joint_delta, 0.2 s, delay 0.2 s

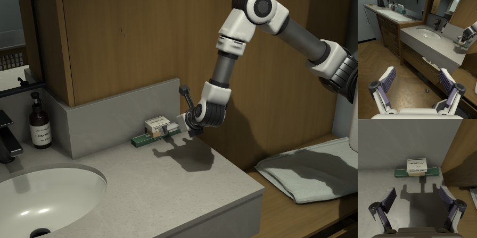R joints 135 14 112 92 63 153, 506 -496 952, 0 -81 -59, -100 0 0, 96. L joints 162 52 122 58 -24 54, 542 276 1081, 58 -74 -34, -75 -65 13, 96. Torso joints 605. Camera 1268 684 1764, -48 -73 -49, -83 55 -1

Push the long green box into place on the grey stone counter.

done
